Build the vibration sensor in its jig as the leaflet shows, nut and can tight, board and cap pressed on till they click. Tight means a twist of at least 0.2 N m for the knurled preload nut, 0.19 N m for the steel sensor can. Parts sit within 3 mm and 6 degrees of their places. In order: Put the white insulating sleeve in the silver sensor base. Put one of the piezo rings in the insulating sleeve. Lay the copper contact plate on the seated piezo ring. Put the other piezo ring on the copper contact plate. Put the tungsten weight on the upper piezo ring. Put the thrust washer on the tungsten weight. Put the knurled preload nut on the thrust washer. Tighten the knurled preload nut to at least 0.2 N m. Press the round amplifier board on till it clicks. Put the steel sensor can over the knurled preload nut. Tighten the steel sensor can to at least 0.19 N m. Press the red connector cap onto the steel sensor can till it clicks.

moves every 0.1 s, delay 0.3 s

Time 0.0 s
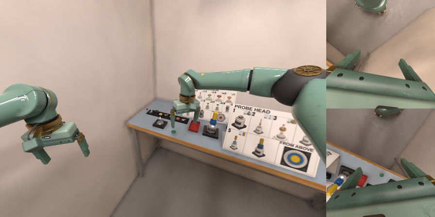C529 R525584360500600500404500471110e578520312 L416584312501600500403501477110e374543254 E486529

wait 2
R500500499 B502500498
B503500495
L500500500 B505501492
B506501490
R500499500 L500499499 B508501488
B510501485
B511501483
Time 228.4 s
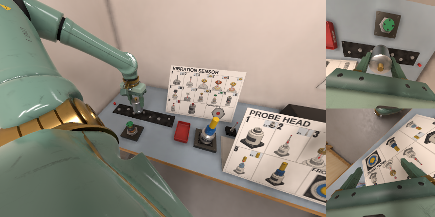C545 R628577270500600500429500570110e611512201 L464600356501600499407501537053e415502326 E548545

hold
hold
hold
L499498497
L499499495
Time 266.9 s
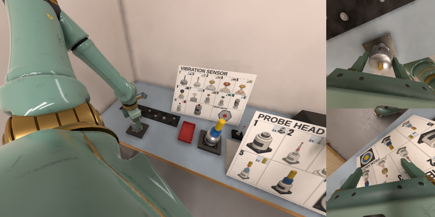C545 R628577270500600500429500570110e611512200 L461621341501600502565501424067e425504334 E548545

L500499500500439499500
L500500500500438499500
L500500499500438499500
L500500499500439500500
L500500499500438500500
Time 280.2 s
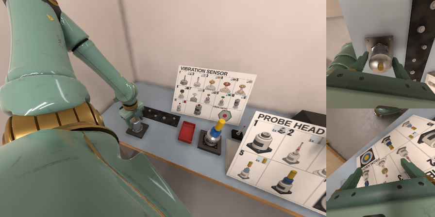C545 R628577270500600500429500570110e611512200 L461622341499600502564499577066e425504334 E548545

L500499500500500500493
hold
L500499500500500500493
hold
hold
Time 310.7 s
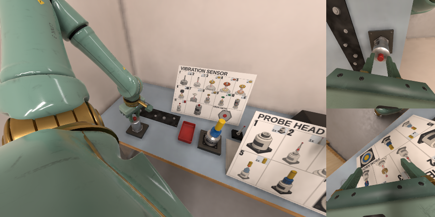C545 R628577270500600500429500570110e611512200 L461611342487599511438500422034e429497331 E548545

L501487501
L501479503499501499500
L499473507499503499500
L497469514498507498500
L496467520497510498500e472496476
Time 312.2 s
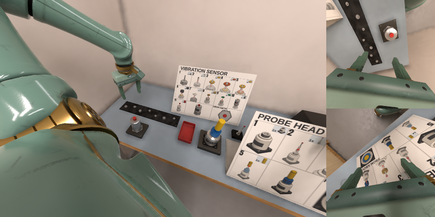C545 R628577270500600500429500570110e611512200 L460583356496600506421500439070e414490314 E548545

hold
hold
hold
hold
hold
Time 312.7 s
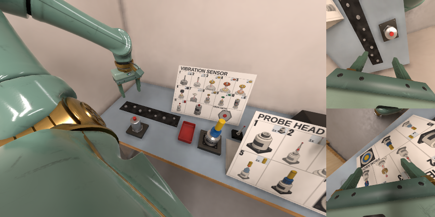C545 R628577270500600500429500570110e611512200 L460582357497600505420501441070e414490314 E548545

hold
hold
hold
hold
hold
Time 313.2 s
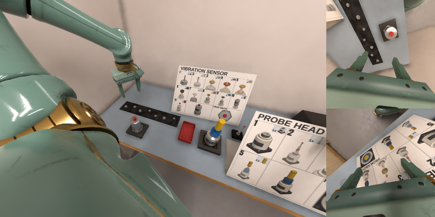C545 R628577270500600500429500570110e611512200 L460582357497600505420501441070e414490314 E548545

done
